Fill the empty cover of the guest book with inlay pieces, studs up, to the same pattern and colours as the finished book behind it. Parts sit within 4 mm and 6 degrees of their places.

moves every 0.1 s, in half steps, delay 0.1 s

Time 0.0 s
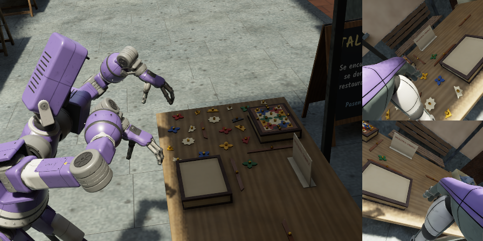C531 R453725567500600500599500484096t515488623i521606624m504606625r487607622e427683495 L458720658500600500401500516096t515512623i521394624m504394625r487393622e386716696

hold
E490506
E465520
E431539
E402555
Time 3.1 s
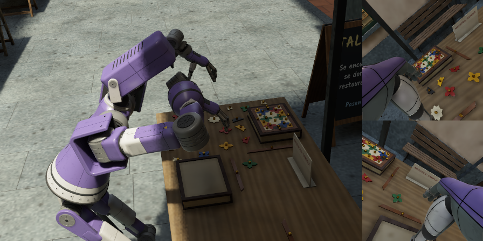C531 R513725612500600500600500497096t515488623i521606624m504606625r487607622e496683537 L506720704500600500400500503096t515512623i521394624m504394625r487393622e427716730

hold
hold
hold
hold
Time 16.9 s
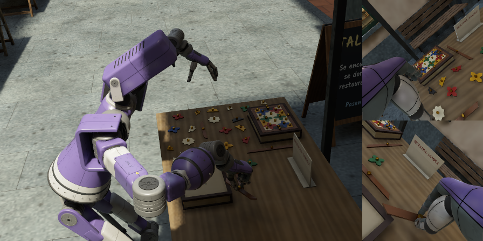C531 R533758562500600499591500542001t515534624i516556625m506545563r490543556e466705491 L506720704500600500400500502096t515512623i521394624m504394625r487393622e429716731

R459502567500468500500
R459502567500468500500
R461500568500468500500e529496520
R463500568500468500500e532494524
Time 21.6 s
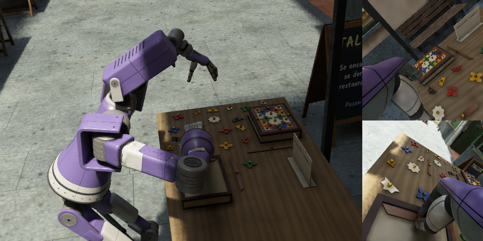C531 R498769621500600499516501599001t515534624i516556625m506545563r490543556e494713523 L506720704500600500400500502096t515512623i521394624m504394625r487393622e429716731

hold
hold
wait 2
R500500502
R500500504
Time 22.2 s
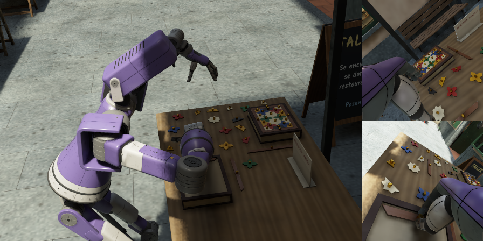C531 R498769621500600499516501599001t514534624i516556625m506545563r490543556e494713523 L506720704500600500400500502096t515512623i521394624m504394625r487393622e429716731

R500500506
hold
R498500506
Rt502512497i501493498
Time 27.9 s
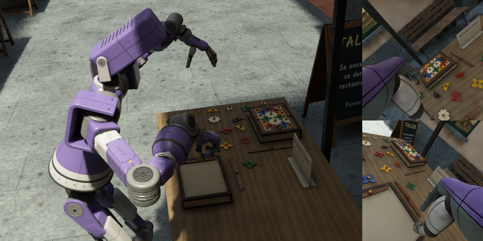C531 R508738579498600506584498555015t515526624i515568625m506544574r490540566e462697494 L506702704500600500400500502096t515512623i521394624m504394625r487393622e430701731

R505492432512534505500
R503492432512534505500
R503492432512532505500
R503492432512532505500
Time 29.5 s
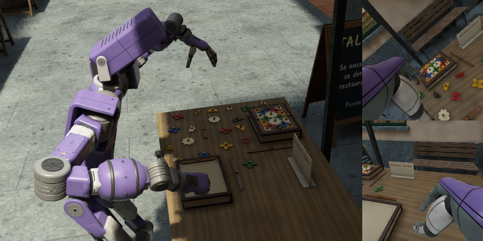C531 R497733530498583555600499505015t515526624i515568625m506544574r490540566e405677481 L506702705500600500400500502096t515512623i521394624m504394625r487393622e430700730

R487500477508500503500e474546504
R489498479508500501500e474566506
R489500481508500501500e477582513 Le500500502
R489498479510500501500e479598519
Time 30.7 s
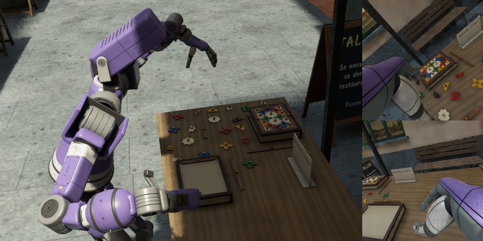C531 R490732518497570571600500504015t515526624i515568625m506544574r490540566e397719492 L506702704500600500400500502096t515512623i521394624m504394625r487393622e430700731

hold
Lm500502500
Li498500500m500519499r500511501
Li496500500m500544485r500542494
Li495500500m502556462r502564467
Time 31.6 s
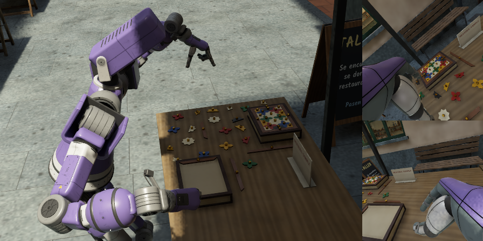C531 R490732518497570571600500504015t515526624i515568625m506544574r490540566e397718492 L506702704500600500400500502071t515512623i516396624m506456582r490461575e430700731

Lm500500495r500499496
Le506510498
Le514518495
Le516520493
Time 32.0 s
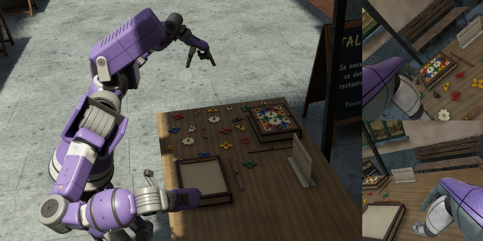C531 R490732518497571571600500504015t515526624i515568625m506544574r490540566e397718492 L506702704500600500400500502072t515512623i516395624m506456575r490460566e430701730

L502502498t500497501i500503501e515516493
L513512489500504500500t500491501i499508501e510506497
L526520478500510500500t500489501i499511501e508494501
L540530467500516500500t500488500i500512500
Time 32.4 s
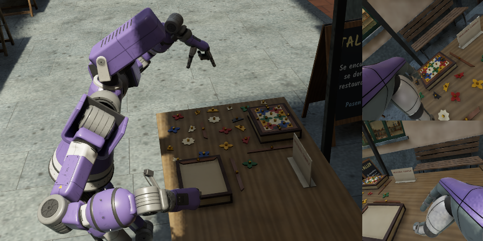C531 R490732518497571571600500504015t515526624i515568625m506544574r490540566e397718492 L507703703500600500400500503067t515509624i515398625m506456574r490460566e433704729

L553538459500520500500t500489500i500513500
L559546456500522500500t500487500i500513500e518466505
L561550454498522498500t500486500i500514500e539496493
L563548450498522498500t500487500i500513500e562540476
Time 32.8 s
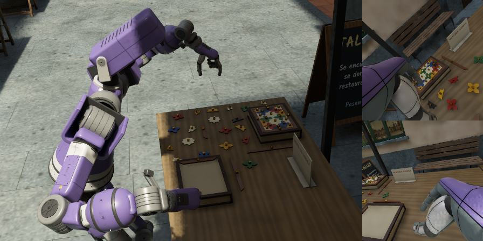C531 R490732518497571571600500504015t515526624i515568625m506544574r490540566e397719492 L517711696499600501401499517044t515494624i515415625m506456574r490460566e436697730

L566546446498524498500t500489500i500512500e574558465
L566550446500524498500t500491500i500510500
L564550448500524498500t500492500i500504500
L561546452500524498500t500502500
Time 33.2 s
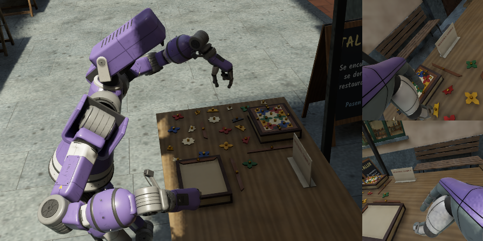C531 R490732518497571571600500504015t515526624i515568625m506544574r490540566e397719492 L531722685499600500406499533022t515480624i515429625m506456574r490460566e450707724

L561550452500524498500t500493498i501510498m500500499r500500499
L563550450500522498500t500499500i500502500m501500500r500501500
L561546450500522498500t500494499i500504499m500500499r499500500
L562546448500524498500t501486497i501511497m500500498r500500498
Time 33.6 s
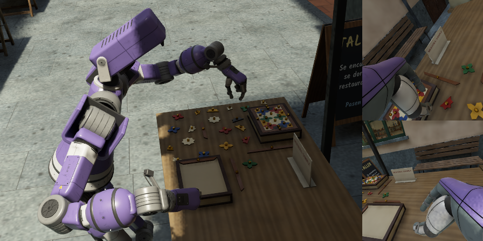C531 R490732518497571571600500504015t515526624i515568625m506544574r490540566e397719492 L544732675500600500413500549013t515474623i516436624m506457574r490460565e462715714

L559546450500522498500t500501500i500499500m500500501r500500501
L559548450500522500500t501495499i501505499m500500499r500500499
L561548452500522500500t500507502i499491502m500500502r500500501
L559550456500522498500t500504501
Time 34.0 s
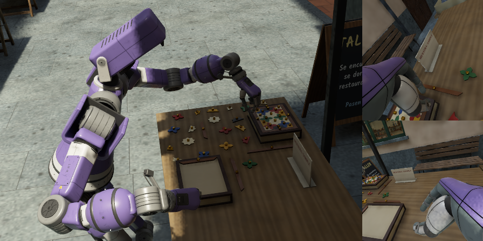C531 R490732518497571571600500504015t515526624i515568625m506544574r490540566e397719492 L557742664499600500423499563008t515470623i516438624m507457573r490460566e474718702

L557556458500520498500r500500501
L549564463500516498500
L542570467500512498500
L532566476500506498500
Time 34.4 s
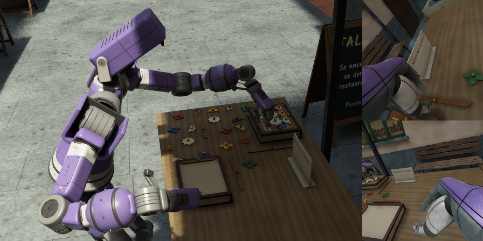C531 R490732518497571571600500504015t515526624i515568625m506544574r490540566e397719492 L569754654499600500433499574014t515474624i515433625m506457574r490460566e484717688

L525556484500504498500
L517542489
L513528493500502498500
L506516496
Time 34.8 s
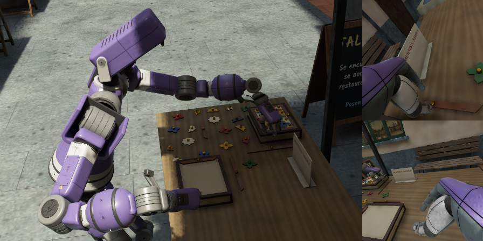C531 R490732518497571571600500504015t515526624i515568625m506544574r490540566e397719492 L575766650500600500436500577014t515474624i515433625m506457574r490460566e489717678

hold
hold
L500502502
L502508502
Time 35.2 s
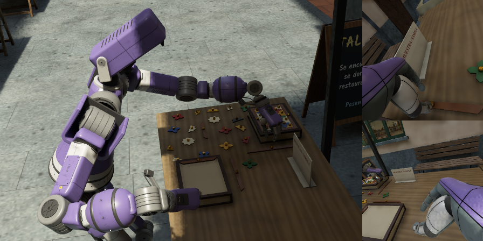C531 R490732518497570571600500504015t515526624i515568625m506544574r490540566e397719492 L575768650501600500437500577014t515474624i515433625m506457574r490460566e489717677

L502514502500498502500
L504520500
L508526503500498500500
L510530501500496500500
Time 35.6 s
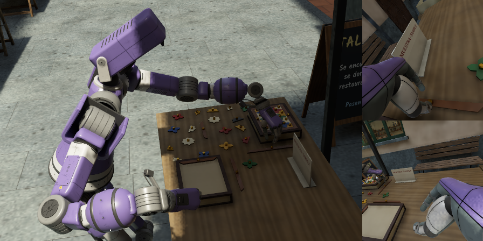C531 R490732518497570571600500504015t515526624i515568625m506544574r490540566e397719492 L576771650500600500436500577014t515474624i515433625m506457574r490460566e490717675

L508530503500496500500
L506528500
L504524502500498498500
L502518500
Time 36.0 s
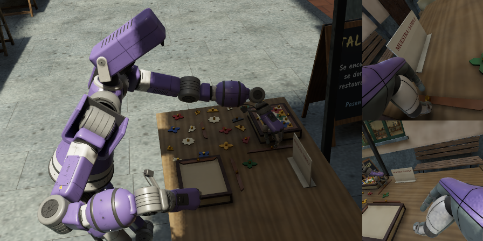C531 R490732518497571571600500504015t515526624i515568625m506544574r490540566e397719492 L578777650500600500434500575014t515474624i515433625m506457574r490460566e492714670

L500514502
L500506500
L500502498
hold
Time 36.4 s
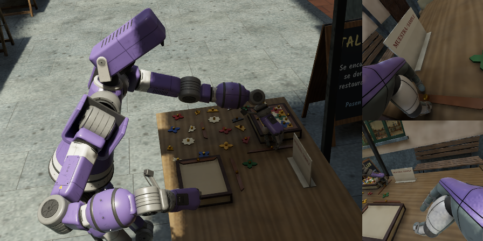C531 R490732518497570571600500504015t515526624i515568625m506544574r490540566e397719492 L578780651500600500434500575014t515474624i515433625m506457574r490460566e493714669

hold
Lt500498500i500501500
Lt500496500i500503500
hold
Lt500496500i500503500
Li500503500
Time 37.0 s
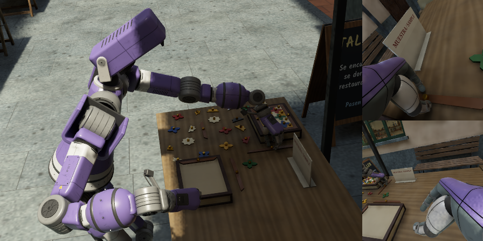C531 R490732518497570571600500504015t515526624i515568625m506544574r490540566e397719492 L578780651500600500434500575010t516471624i516435625m506457574r490460566e493714668

Lt500497500i500503500
Lt499497500i500504500
Li500504500
Lt499497500i500504500
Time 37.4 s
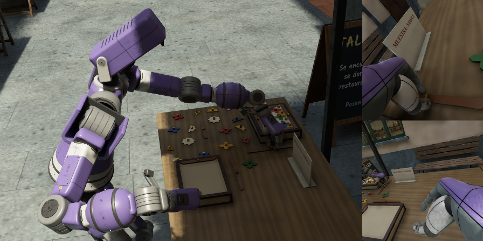C531 R490732518497570571600500504015t515526624i515568625m506544574r490540566e397719492 L578780651500600500434500575004t515467624i516439625m506457574r490460566e493714668

Lt500497500i500504500
Lt500497500
Lm500500499
Lt501494498i501507498m500500497r500500498
Lt501493497i501508497r500500497
Lt501491497i502510497m500500497
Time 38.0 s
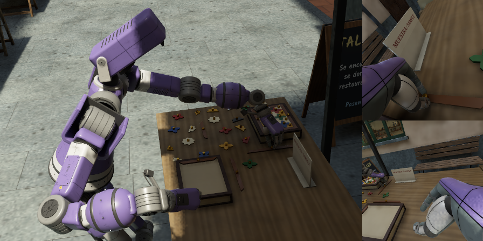C531 R490732518497570571600500504015t515526624i515568625m506544574r490540566e397719492 L578780651500600500434500575001t515465624i516442626m506456573r490460565e493714668

L500498500m500500497r500500497
L500484500i501508498m500500497r500500497
L500468500t501491498i501508497m500500497
L498446500m500500497r500500497
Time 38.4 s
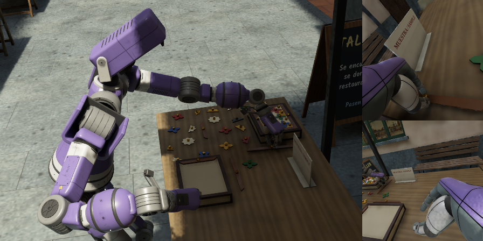C531 R490732518497570571600500504015t515526624i515568625m506544574r490540566e397719492 L578778650500600500434500575000t515465624i516443626m507456569r490460561e492715669

L490434497500498502500
L477434482500490502500m500500497r500499497
L462444467500482500500
L449456455500478500500m500500497r500499498e461532549
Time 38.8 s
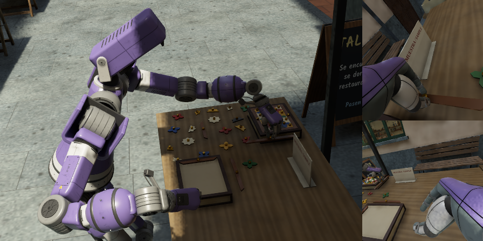C531 R490732518497570571600500504015t515526624i515568625m506544574r490540566e397719492 L574765648500600500430500572000t515465624i516443625m507456566r490459558e488718678

L445464448500474500500
L445474446498470502500
L449482451498468502500m500499498r500499499
L457490459500468500500
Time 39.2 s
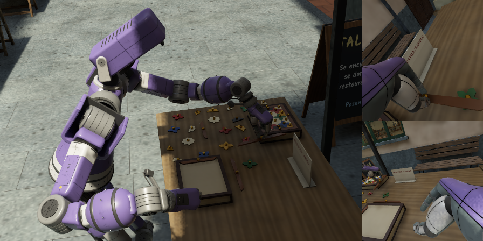C531 R490732518497570571600500504015t515526624i515568625m506544574r490540566e397719492 L563758638500600500417500556000t515465624i516443625m507456564r490459557e481725686

L460498463500468500500
L462504467498468502500
L464502468498468502500
L466502468500468500500
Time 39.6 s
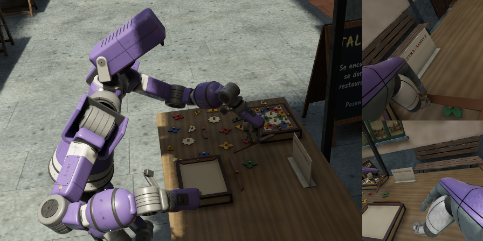C531 R490732518497570571600500504015t515526624i515568625m506544574r490540566e397719492 L555757630500600500406500535001t515465624i516443625m507455562r490458556e477730685

L464502466500468500500
L464502466500466500500
L464504468502466500500
L466502470502468500500
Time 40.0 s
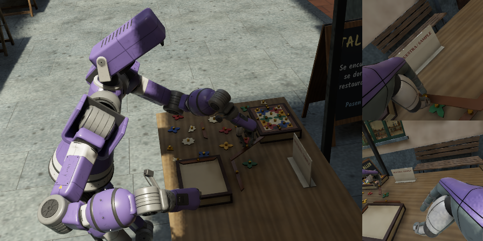C531 R490732518497570571600500504015t515526624i515568625m506544574r490540566e397719492 L547758623500600500401500511001t515465624i516443625m507455562r490458556e475735680

L464502468500468502500
L464502468500468502500
L462502467500468500500
L462502467502468500500
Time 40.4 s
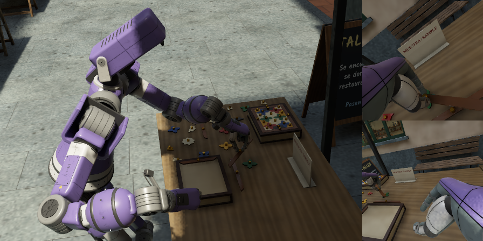C531 R490732518497571571600500504015t515526624i515568625m506544574r490540566e397719492 L539758617500600500401500487001t515465624i516443625m507455562r490458556e475739672

L464500468502468500500
L464500466500466500500
L466500462500470500500e511494461
L471498456498478500500t501494498i501506498m500500501e562434508
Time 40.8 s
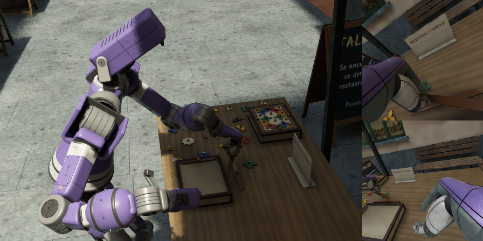C531 R490732518497571571600500504015t515526624i515568625m506544574r490540566e397718492 L531758609500600499407500463001t515465624i516443625m507455562r490458556e474742662

L476500474500480502500t501493498i501507498m500500502r500500501e597380543
L476504492502474504500t501492498i501508498e590368534
L473506490502470504500t501491497i501509497e564392498
L467504478500470502500m500500499r500499499e548410471
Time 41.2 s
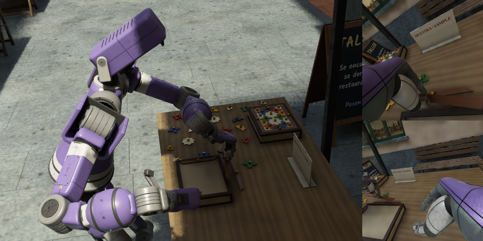C531 R490732518497571571600500504015t515526624i515568625m506544574r490540566e397719492 L526759604501600500415501448001t515465624i516442626m507455564r490458557e489723665

L468514474500474502500e529442462
L474524476500482502500e510476465
L481530483500490502500e504494474
L487530491500496502500e501500486
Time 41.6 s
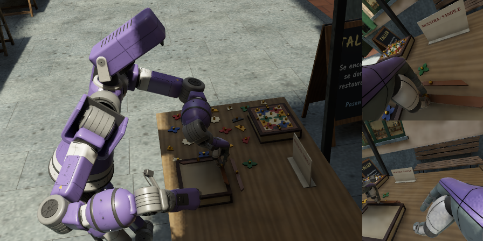C531 R490732518497571571600500504015t515526624i515568625m506544574r490540566e397718492 L520763599501600500424501435001t515465624i516443625m507455563r490457556e495711658

L494518496e500500494
L498506498
hold
hold
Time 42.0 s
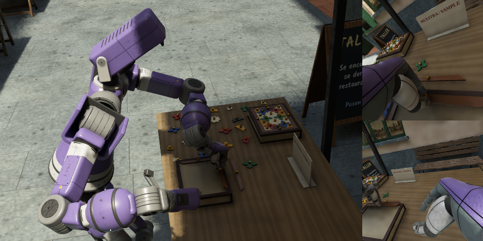C531 R490732518497570571600500504015t515526624i515568625m506544574r490540566e397719492 L519766598500600500425500434001t515465624i516443625m507455563r490457556e495711656

L500504500
L500506500500502500500e504490500
L500508500e506484498
L500504498500502500500e506484498
Le502492500
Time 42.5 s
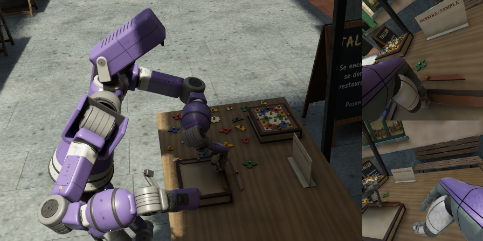C531 R490732518497570571600500504015t515526624i515568625m506544574r490540566e397719492 L519767598500600500424500435001t515465624i516443625m507455563r490457556e496709656

hold
hold
L500502500
hold
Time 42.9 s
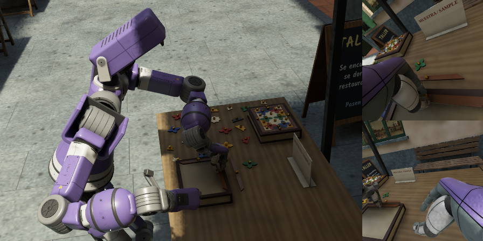C531 R490732518497570571600500504015t515526624i515568625m506544574r490540566e397719492 L519767598500600500424500435001t515465624i516443625m507455563r490457556e496708656

hold
hold
Le502492500
L498502500
L500502500e504486498
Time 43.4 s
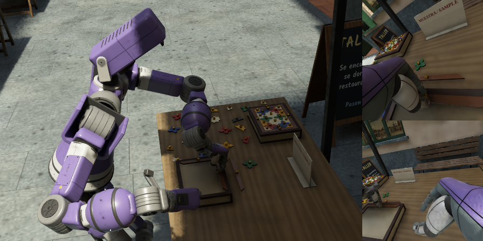C531 R490732518497570571600500504015t515526624i515568625m506544574r490540566e397719492 L519767598500600500424500435001t515465624i516443625m507455563r490457556e496708655

L500504500e506484498
hold
L500502500
L500502500
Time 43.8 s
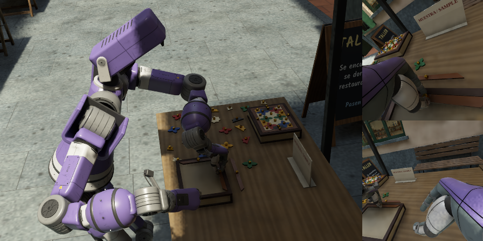C531 R490732518497570571600500504015t515526624i515568625m506544574r490540566e397719492 L518768598500600500424500435001t515465624i516443625m507455563r490457556e497705655

L500504500500502500500
hold
L500502502
hold
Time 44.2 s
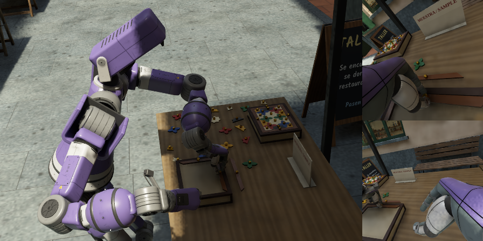C531 R490732518497570571600500504015t515526624i515568625m506544574r490540566e397719492 L518769598500600500423500436001t515465624i516443625m507455563r490457556e497705655

L500502500
hold
hold
hold
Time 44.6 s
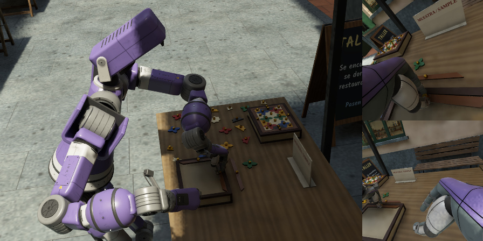C531 R490732518497570571600500504015t515526624i515568625m506544574r490540566e397719492 L518769598500600500424500436001t515465624i516443625m507455563r490457556e497706655

L500500500500498500500
L502500500
hold
hold
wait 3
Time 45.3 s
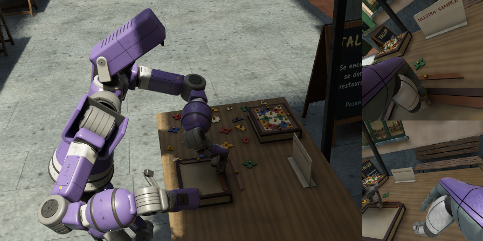C531 R490732518497570571600500504015t515526624i515568625m506544574r490540566e397719492 L519769598500600500424500435001t515465624i516443625m507455563r490457556e497706655

hold
Lt501496499i501504499
Lt499500500i500501500
Lt500501500i500499500
Lt500501500i500498500
Lt500502500i499498500
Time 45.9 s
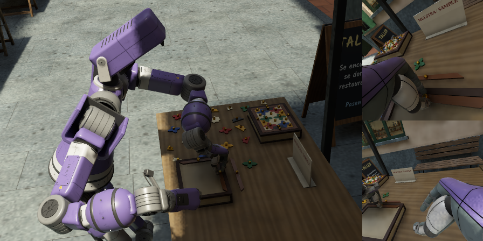C531 R490732518497570571600500504015t515526624i515568625m506544574r490540566e397719492 L519769598500600500424500435003t515467624i516441626m507455563r490457556e497706655

Lt500503500i499497500
Lt500506500i499493500m500502503r500502504
Lm500503505r500503506
Lm500500506r500502507
Lm500500504r500501506
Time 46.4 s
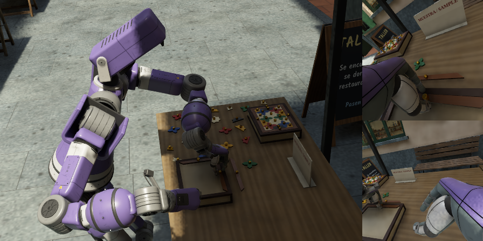C531 R490732518497570571600500504015t515526624i515568625m506544574r490540566e397719492 L519769598500600500424500435011t515472624i515435626m507458567r490459560e497706655

Lr500500504
Lm499500502r500500503
Lm499500502
hold
L500496500m500500502
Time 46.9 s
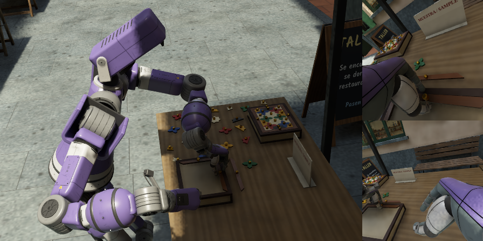C531 R490732518497570571600500504015t515526624i515568625m506544574r490540566e397719492 L519769598500600500424500435013t515473624i515434626m506457570r490459566e497706655

L500492500m500500502
L500488500m500500502
L500484500m500500502
L500480500m500499502
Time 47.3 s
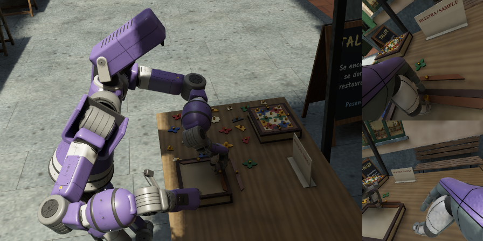C531 R490732518497570571600500504015t515526624i515568625m506544574r490540566e397719492 L519767598500600500424500435013t515473624i515433626m506457572r490459566e497705655

L500482500e506478500
L500488500e506478498
L500494500
L500498500
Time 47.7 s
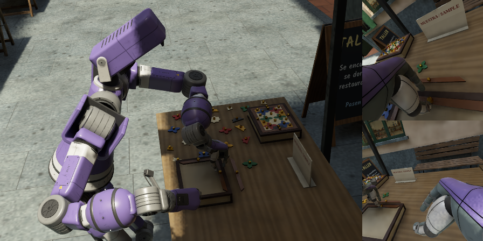C531 R490732518497570571600500504015t515526624i515568625m506544574r490540566e397719492 L519764598500600500424500435013t515473624i515433626m506457574r490459566e498702655

hold
hold
L510492507500502500500
L521484515500504500500
L536482528500508500500
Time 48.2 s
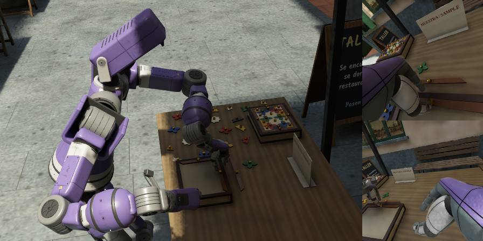C531 R490732518497570571600500504015t515526624i515568625m506544574r490540566e397719492 L520762599500600500423500436013t515473624i515433626m506457574r490459566e498701656

L548490537500512500500
L553510540498516500500
L550532537498516500500
L538542531500510500500e494506524
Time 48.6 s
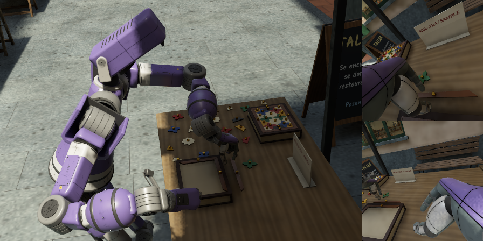C531 R490732518497570571600500504015t515526624i515568625m506544574r490540566e397719492 L530763607500600500418500443013t515473624i515433626m506457574r490459566e498698664

L529542520500506500500
L519534513
L511526509
L506514504
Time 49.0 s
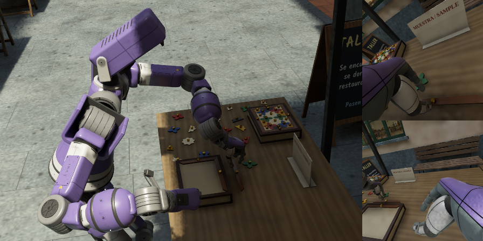C531 R490732518497570571600500504015t515526624i515568625m506544574r490540566e397719492 L536770611499600500416500446013t515473624i515433626m506457574r490459566e497700668

hold
hold
hold
L500506500
L500512500
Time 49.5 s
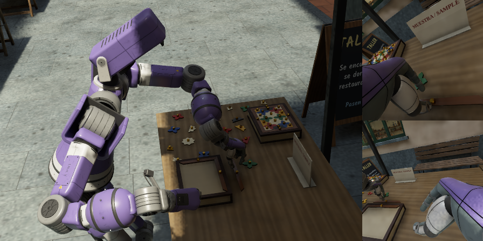C531 R490732518497570571600500504015t515526624i515568625m506544574r490540566e397719492 L536772611500600500416500446013t515473624i515433626m506457574r490459566e497701668

L500520498
L500526498
L498528498
L500522500
